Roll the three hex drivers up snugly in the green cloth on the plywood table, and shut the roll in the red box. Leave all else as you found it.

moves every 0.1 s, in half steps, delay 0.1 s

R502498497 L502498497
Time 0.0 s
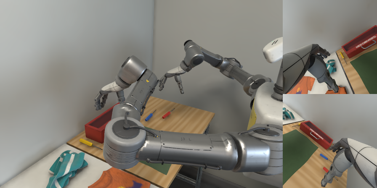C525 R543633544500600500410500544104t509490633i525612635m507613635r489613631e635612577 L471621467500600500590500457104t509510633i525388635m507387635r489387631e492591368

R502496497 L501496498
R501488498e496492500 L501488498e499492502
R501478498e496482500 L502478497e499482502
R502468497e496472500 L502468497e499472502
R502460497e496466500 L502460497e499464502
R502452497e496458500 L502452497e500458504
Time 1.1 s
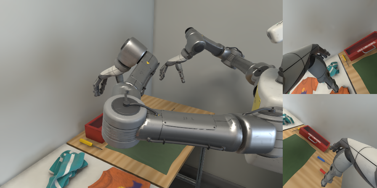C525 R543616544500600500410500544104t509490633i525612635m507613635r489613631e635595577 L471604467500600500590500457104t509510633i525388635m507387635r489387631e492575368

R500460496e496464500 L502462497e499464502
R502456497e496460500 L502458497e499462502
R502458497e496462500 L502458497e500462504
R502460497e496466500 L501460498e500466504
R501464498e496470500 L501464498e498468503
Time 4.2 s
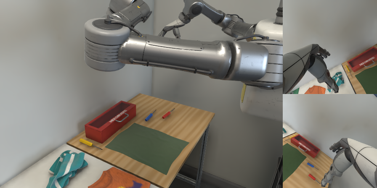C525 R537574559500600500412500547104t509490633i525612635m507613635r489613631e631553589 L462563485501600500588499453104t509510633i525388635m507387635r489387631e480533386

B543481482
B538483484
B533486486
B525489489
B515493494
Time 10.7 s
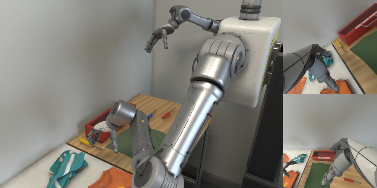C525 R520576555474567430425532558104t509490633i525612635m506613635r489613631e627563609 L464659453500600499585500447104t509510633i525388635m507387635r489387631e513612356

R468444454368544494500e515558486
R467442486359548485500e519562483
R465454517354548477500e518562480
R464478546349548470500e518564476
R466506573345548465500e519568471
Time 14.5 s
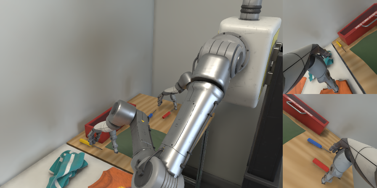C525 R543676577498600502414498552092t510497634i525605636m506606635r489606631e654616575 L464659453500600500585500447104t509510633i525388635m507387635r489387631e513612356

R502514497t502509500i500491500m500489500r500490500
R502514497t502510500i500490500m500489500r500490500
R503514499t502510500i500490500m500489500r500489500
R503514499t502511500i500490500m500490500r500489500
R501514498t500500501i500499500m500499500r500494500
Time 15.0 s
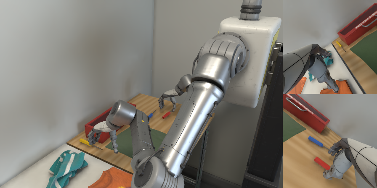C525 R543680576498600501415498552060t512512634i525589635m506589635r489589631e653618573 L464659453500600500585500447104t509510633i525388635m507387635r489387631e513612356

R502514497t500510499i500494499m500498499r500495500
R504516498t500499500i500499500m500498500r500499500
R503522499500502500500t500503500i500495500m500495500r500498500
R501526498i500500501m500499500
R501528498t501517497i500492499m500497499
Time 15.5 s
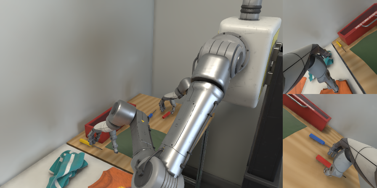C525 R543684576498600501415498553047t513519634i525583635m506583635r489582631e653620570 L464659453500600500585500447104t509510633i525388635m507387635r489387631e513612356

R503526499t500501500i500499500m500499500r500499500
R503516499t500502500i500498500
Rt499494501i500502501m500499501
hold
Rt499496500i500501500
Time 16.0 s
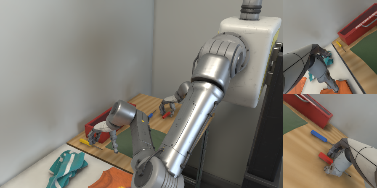C525 R543691576498600501415498553039t514524634i525579636m506580635r489580631e652623568 L464659453500600500585500447104t509510633i525388635m507387635r489387631e513612356

Rt500500501i500497500m500498500r500498500
R502502501t501503501i500494500m500495500r500495500
Rm500495500r500495500
Rt501506500i500494500m500495500r500495500
R500504500t501507500i500494500m500495500r500495500
R500506500i500494500m500495500r500495500
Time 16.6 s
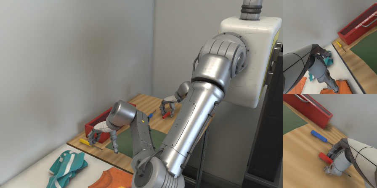C525 R543690576499600501415498553033t514524635i525573636m506574636r489575631e652622568 L464659453500600500585500447104t509510633i525388635m507387635r489387631e513612356

Rt501508500i500494500m500495500r500495500
Rt502509499i500494500m500495500r500495500
Rt502510499i500494500m500495500r500495500
Rt502511499i500493500m500494500r500495500
Rt502510499i500493500m500494500r500495500
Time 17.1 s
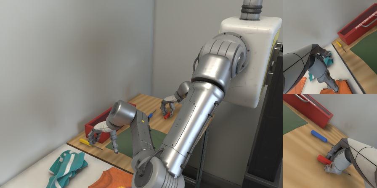C525 R543690576499600501415499553020t515527635i525563636m506565636r489566631e652622568 L464659453500600500585500447104t509510633i525388635m507387635r489387631e512612356

Rt501506499i500498499m500494500r500495500
Rt502510498i499496498m500499499r500493500
Rt502516496i499493497m500499498r500498499
Rt503522495i498491497m500498498r500498499
Rt503523494i498491497r500498499
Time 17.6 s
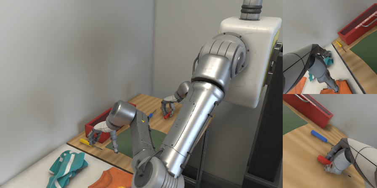C525 R543690576499600501415498553017t515528635i525560636m506562635r489561632e652622568 L464659453500600500585500447104t509510633i525388635m507387635r489387631e512612356

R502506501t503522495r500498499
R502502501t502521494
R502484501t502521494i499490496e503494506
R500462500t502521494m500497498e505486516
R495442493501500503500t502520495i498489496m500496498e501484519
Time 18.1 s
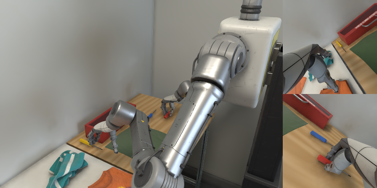C525 R543688576499600501415498553016t515530635i525561636m506562635r489562632e652622569 L463659453500600499585500447104t509510633i525388635m507387635r489387631e512612356

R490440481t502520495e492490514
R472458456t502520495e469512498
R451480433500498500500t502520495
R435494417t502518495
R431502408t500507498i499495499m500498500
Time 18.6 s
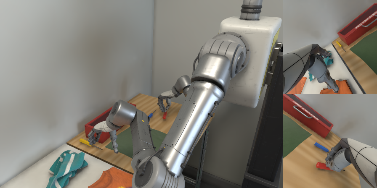C525 R535678565498600501415497553000t518543632i524554634m506559634r489560631e647623569 L464659453500600499585500447104t509510633i525388635m507387635r489387631e513612356

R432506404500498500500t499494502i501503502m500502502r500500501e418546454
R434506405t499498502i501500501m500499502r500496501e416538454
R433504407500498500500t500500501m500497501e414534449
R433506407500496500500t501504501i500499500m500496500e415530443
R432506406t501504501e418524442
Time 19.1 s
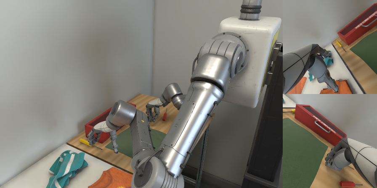C525 R516680539498600502414497551000t517541634i525555636m506557636r489556632e625636556 L463659453500600499585500447104t509510633i525388635m507387635r489387631e513612356

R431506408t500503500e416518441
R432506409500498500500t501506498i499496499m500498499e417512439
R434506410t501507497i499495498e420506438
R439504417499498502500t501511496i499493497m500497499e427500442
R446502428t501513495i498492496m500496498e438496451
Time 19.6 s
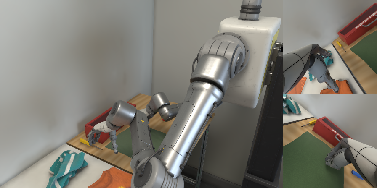C525 R498682516499600502413498550000t518545634i525555636m507555635r489556632e602640539 L463659453500600499585500447104t509510633i525388635m507387635r489387631e513612356

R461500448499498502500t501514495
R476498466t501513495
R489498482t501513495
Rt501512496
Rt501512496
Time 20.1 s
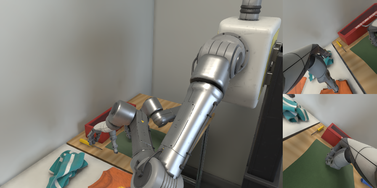C525 R488682503498600502413498549000t518546634i525555635m507554635r489556632e591639529 L463659453500600500585500447104t509510633i525388635m507387635r489387631e513612356

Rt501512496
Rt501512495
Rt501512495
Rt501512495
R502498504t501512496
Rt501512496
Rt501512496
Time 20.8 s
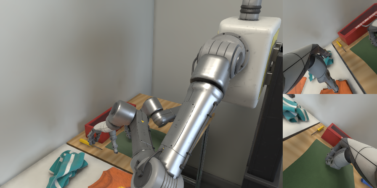C525 R488682503498600502413497549000t518546634i525555635m507554635r489556632e591639529 L463659453500600500585500447104t509510633i525388635m507387635r489387631e513612356

Rt501512495
Rt501512495
Rt501512495
R510498510t500509496i499494497m499500499r500502500
R524496527500498500500t498496499i500506500m500510501r500510500
R540494550500494500500t497481501i502519501m501519501r500522501
R555492573500492500500t496475501i501518501m500522501r500517500e557498567
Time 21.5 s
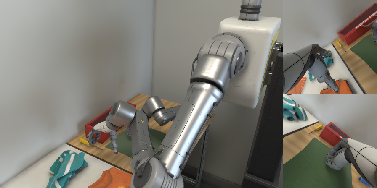C525 R491682507498600502412497548000t518545633i525559635m507560635r489562632e594640532 L463659453500600500585500447104t509510633i525388635m507387635r489387631e513612356

R565490588500490500500t497481501i499517500m500516500r500510499e570492579
R571488593500490500500r500506499e578486581
R574490593500490500500e581480580
R572488596500490500500e583470581
R572488596500490500500e582462579
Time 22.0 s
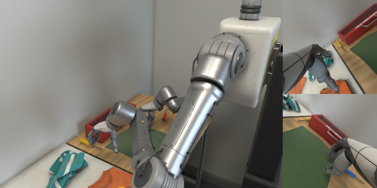C525 R509679531497600502408497539041t514522634i524580636m507580635r489580631e614637552 L463659453500600500585500447104t509510633i525388635m507387635r489387631e513612356

R571488598500490500500e581454576
R574488597498490499500e582446574
R572488596498490499500e581436569
R569490592500490500500e575432563
R563488584500492500500
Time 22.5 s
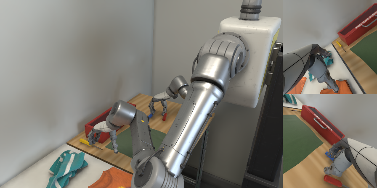C525 R529676558497600501405497530042t514522634i524580636m507580635r489580631e637623573 L463659453500600500585500447104t509510633i525388635m507387635r489387631e513612355

R551490568500494500500
R537492549500496500500
R524496527
R510498510
hold
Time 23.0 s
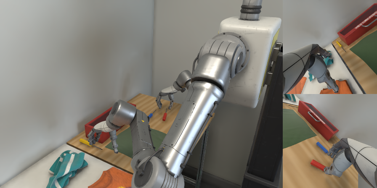C525 R539675572497600501403497526042t514522634i524580636m507580635r489580631e650610582 L464659453500600499585500447104t509510633i525388635m507387635r489387631e513612356

hold
hold
R501498498500498500500
R501502498
R504516498500494500500
R506534494500490500500
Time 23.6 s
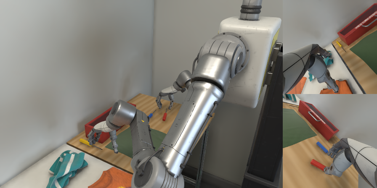C525 R539675572497600501403497525042t514522634i524580636m507580635r489580631e650610583 L464659453500600500585500447104t509510633i525388635m507387635r489387631e513612356

R507542492500490500500
R508542493500492500500
R507538495502494501500
R504532498
R503528499
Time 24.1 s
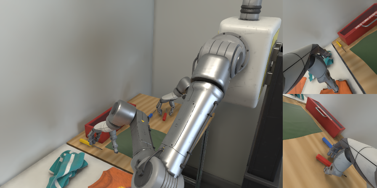C525 R540686571497600501401497517042t514522634i524580636m507580635r489580631e650612580 L464659453500600499585500447104t509510633i525388635m507387635r489387631e513612356

R501524498
R501514498500500500500
hold
hold
R503504499t501505500i500496500m500497500r500496500
Rt501506500i500494500m500495500r500495500
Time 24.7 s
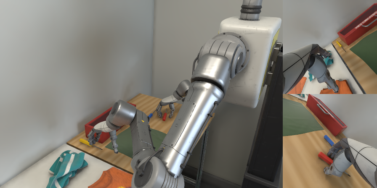C525 R540690571498600501401498517042t514521634i524580636m507580635r489580631e650615578 L464659453500600500585500447104t509510633i525388635m507387635r489387631e513612356

Rt501506500i500494500m500495500r500495500
R500504500t501506500i500494500m500495500r500495500
Rt501506500i500494500m500495500r500495500
R500506500t501507500i500494500m500495500r500495500
R501506498t501508499i500494500m500495500r500495500
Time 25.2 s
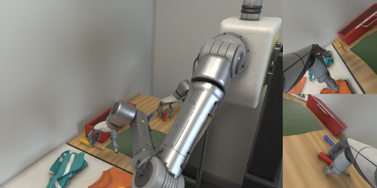C525 R540690571498600501401498517032t514523635i524571636m507572635r489572631e650615579 L464659453500600500585500447104t509510633i525388635m507387635r489387631e512612356

Rt502510499i500494500m500495500r500495500
Ri500494500m500495500r500495500
Ri500494500m500495500r500495500
Rt502509499i500494499m500495500r500495500
Ri500496499m500495500r500495500
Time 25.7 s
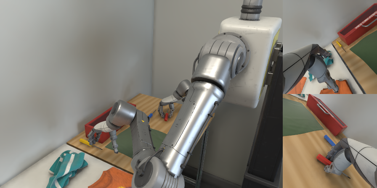C525 R540690571498600501401498517021t514526635i525562636m507564635r489564631e649615579 L464659453500600500585500447104t509510633i525388635m507387635r489387631e512612356

Rt501505499i500499499m500495500r500495500
Rm500494500r500495500
Rt501510498i499496499m500499499r500494500
Rt502516497i499494498m499499498r500498499
Rt503522495i499492497m499498497r500497499
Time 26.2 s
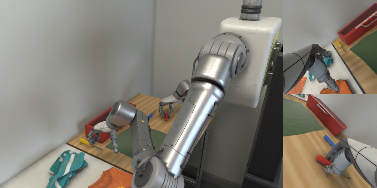C525 R540690571498600501401498516018t514525635i525559635m507558636r489557632e649615579 L464659453500600500585500447104t509510633i525388635m507387635r489387631e512612356

R501502498t503522495
R501498498t502521495r500498499
R501494498t502520495i498492497m500497499r500496498
R503488499t502520495i498491497
R503470499t502519496r500496498e500482516
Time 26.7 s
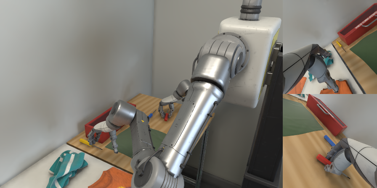C525 R540690571498600501401498517016t515527635i525559635m506560635r489558632e650615578 L463659453500600499585500447104t509510633i525388635m507387635r489387631e512612356

R499454497t502519495
R493448489t502519495i498490496
R483450477500504500500t501519495
R462470453500508500500t501519495
R443492426500510500500t501519495
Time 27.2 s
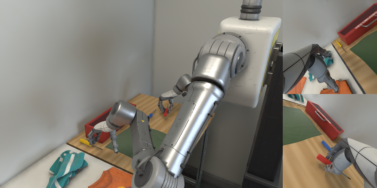C525 R538679568497600501402497518016t515528635i524560636m506560635r489558632e649611582 L464659453500600499585500447104t509510633i525388635m507387635r489387631e513612356

R430502409500512500500t501519495e422572447
R426504403500514500500t501519495e412572436
R426504400500514500500t501519495e409568425
R427504401500514500500t501519495e407560420
R429506402500514500500t501519495e408548418
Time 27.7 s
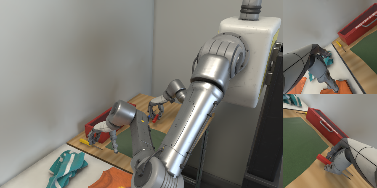C525 R520679545497600501405497530016t515528635i524560636m506560635r489558632e629629566 L463659453500600499585500447104t509510633i525388635m507387635r489387631e513612356

R428504404502514501500t501519495e408538415
R427504401502514501500t501519495e410530412
R429502402500514500500t500519495e410520412
R435504408500512500500t500519495e418510417
R441502418501510503500t500519495e427502426
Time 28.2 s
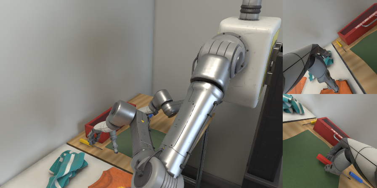C525 R501681520498600501409498541016t515528635i524560636m506560635r489558632e604639542 L463659453500600499585500447104t509510633i525388635m507387635r489387631e513612356

R457502441501508503500t500519495
R472500464499506502500t500518495m500497499
R489500482t500518495i499489496
Rt500518495
R502498501t500519496
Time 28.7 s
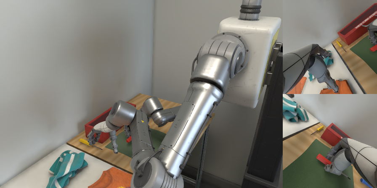C525 R488682503498600502413497549016t515527635i525560636m506560635r489558632e592639529 L463659453500600500585500447104t509510633i525388635m507387635r489387631e513612356

Rt500519496
R502500501t500519495i498490496
R495510504t500519495
R492522507t500519495
R492524507t500519495
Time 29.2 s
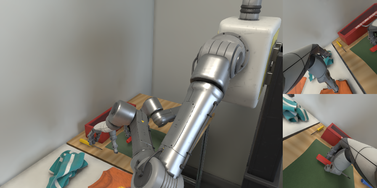C525 R488683503498600501413497548016t515527635i525559636m506560635r489558632e592639529 L463659453500600500585500447104t509510633i525388635m507387635r489387631e513612356

R494524506t500519495
R498520503t500519495
R502516501t500519495
R504510500t499519495
Rt499519495
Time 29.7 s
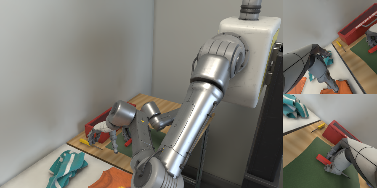C525 R486689505498600501413497548016t515527635i525559636m506560635r489558632e591639528 L463659453500600500585500447104t509510633i525388635m507387635r489387631e513612356

Rt499519495
Rt499519495
Rt499514497i498492497m500498499r500497499 L501498503t500498500i500502500m500502500r500502500
Rt500505499i499497499m500499500r500499500 L493502512501488498500t501495501i500505501m500505500r500505500
Rt500499500i500501500m500501500r500501500 L482506527503476495500t501492500i500508500m500508500r500508500
L471512543502462492500t501491500i500509500m500510500r500510500
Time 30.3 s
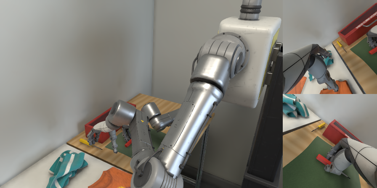C525 R486690505498600502413497548017t515527635i525559636m506560635r489558632e591639528 L463659454501600500587499450101t509507634i525391635m507390635r489389631e512614357

Ri500501500m500501500r500501500 L462514554500450491500t502490500i500510500m500511500r500510500
Rt500499500i500501500m500501500r500501500 L457514563500442491500t502490500i500509500m500511500r500510500
R502494501t500497500i500503500m500503500r500503500 L455514567500438491500t502490500i500510500m500510500r500510500
R502476501t499495499i500508500m500509500r500508499 L455516567501438489500t502490500i500510500m500510500r500511500
R502454501i500513500m500513500r500512499e491496508 L455518564501440489500t502490500i500511500m500510500r500511500e479518631
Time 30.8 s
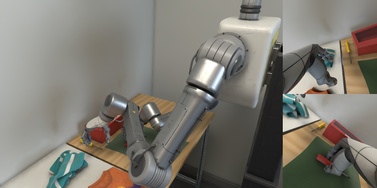C525 R486690505498600501413497548021t514524635i525562636m506562635r489561632e591639528 L452664469510599505599491495069t512492634i525407636m506407635r489406631e509628386

R509438505t499496499i500514500m500513500r500515500e494496515 L455518564500438491500t502490500i500510500m500510500r500510500e477504630
R520434514t500499500r500511500e505498516 L452516565500438491500t500491499i500505499m500502499r500505500e476494631
R544446532501502498500t500501500m500504500e529504526 L454516566500438491500t500502500i500501500m500501500r500501500e478482632
R570462551t500502500e556508539 L456516565500440491500t500501500i500501500m500502500r500502500e477470630
R586472563498502499500t500503500e575508547 L460514562502444492500t500499500i500501500m500500501e478460621
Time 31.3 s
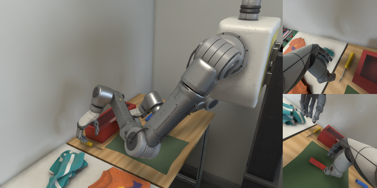C525 R490675508498600502413497549042t514520634i525578636m506578635r489578631e594639532 L438669487516598514584479551045t514479633i525419635m506417635r489418631e503628421

R594480569e584504550 L466512556501448494500t501482497i499509498m500503499e477452609
R597482571499502497500t500502500e589498550 L475510541500460496500t500500501i500501500m500501500
R597484571500504496500e591492550 L483504525499474497500t499500501i500500501
R598484570e593484551 L492500509500488500500t499507501i501496501m500501500
R597482569501502498500e596478550 Lm500501500
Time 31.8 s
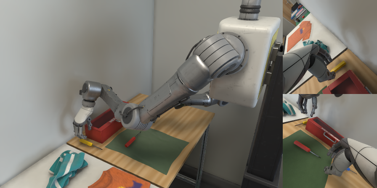C525 R515669527498600500414498551039t514523634i525578636m506578635r488579631e618640546 L429673500516596521554473580039t514476634i524422635m506419635r489420631e498618446

R596482570501502498500e597472548 Li500499500
R596482570499502497500e598464546
R587484565499502497500e592458541
R578484558e581456535
R559488542501502498500e560464527
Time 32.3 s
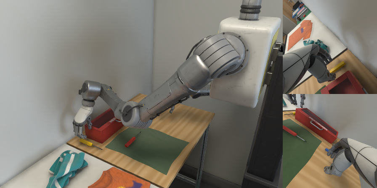C525 R538665545499600500415499552039t514523634i525578636m506578635r488579631e645631558 L429673501515596522554474580042t514478634i525420635m506420635r489420631e498617447

R540492527
R518494513
hold
hold
hold
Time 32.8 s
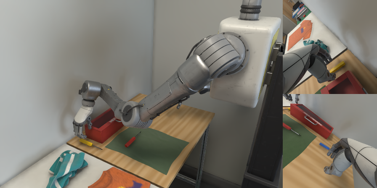C525 R549663554500600500415500553039t514523634i525578636m506578635r488579631e656625563 L429673501515596522554474580042t514478634i525420635m506420635r489420631e498617447

hold
hold
R500498496
hold
R500500496
hold
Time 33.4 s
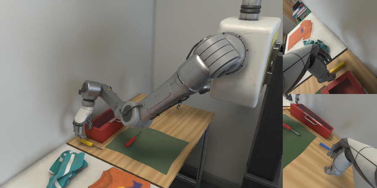C525 R549663553500600500415500553039t514523634i525578636m506578635r488579631e656625562 L429673501515596522554474580042t514478634i525420635m506420635r489420631e498618447

hold
hold
L499516497499500502500r500502500
L496534495495502504500t500494500i500504500m500501500
R501498498 L496542495494502503500t500499500i500502500r500501500
L496542495495502504500t500497500i500502500m500501500
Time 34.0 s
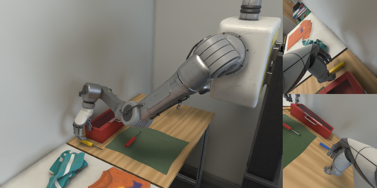C525 R549663553500600500415500553039t514523634i525578636m506578635r488579631e656625562 L429677500514597520554476580040t514477634i525421635m506421635r489422631e498617447

L498538496498502503500t500501500i500499500m500501500
L502532497
L502526497
L502524497
L502514497
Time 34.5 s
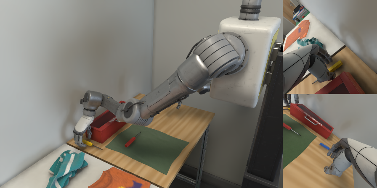C525 R549663553500600500415500553039t514523634i525578636m506578635r488579631e656625562 L428687500512598518556478580038t514476634i525422635m506422635r489422631e499616451

Li500501500
hold
hold
L501502498t500498500i500503500m500503500r500504500
L503504499t501496500i500505500m500504500r500505500
Lm500505500r500505500
